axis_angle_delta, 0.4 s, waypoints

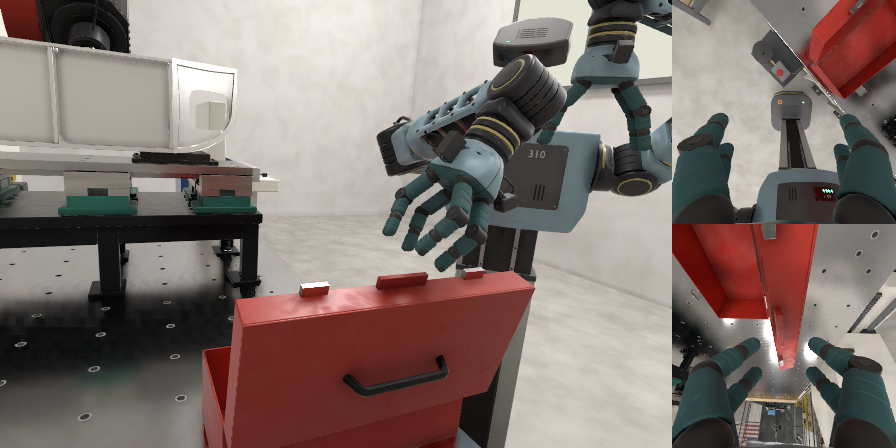R 662 -131 377, 37 -44 -82, 71 70 -5, 49, tips 19 -32 131, 19 33 132, -19 33 132, -19 -33 132. L 390 82 517, 0 0 -100, 0 -100 0, 112, tips 19 66 131, 19 -66 131, -19 -66 131, -19 66 131. Camera 1135 -70 490, -92 -32 -21, -34 94 7

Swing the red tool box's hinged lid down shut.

right position: 0.3 -1.4 -3.3; rotation: -0.03 0.13 0.99 0.5; gripper: 1.6; thumb: 0.0 1.9 -0.5; index: 0.0 -2.6 -0.7; middle: 0.0 -2.6 -0.7; ring: 0.0 2.6 -0.7
left position: 0.0 0.0 0.0; rotation: 0.69 -0.72 0.02 0.1
